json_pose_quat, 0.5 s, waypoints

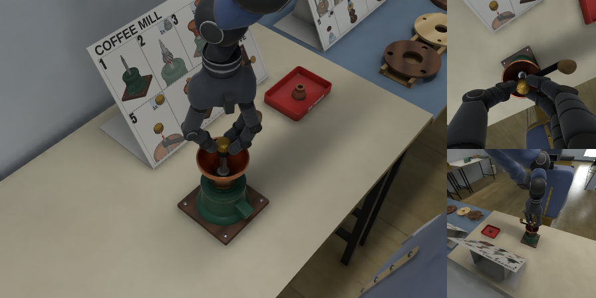R 506 31 209, 0 0 -100, -50 -87 0, 15, tips 0 -20 176, 15 17 177, -15 18 178. Camera 103 434 873, 45 -46 -77, -71 -70 0
{"arm": {"position": [0.506, 0.031, 0.209], "rotation": [0.001, -0.966, 0.259, -0.002], "gripper": 0.015, "thumb": [0.000, -0.020, 0.176], "index": [0.015, 0.017, 0.177], "middle": [-0.015, 0.018, 0.178]}}

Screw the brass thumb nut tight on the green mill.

{"arm": {"position": [0.505, 0.030, 0.209], "rotation": [0.002, -0.923, 0.385, -0.001], "gripper": 0.001, "thumb": [0.000, 0.003, 0.166], "index": [0.015, 0.002, 0.171], "middle": [-0.015, 0.000, 0.171]}}
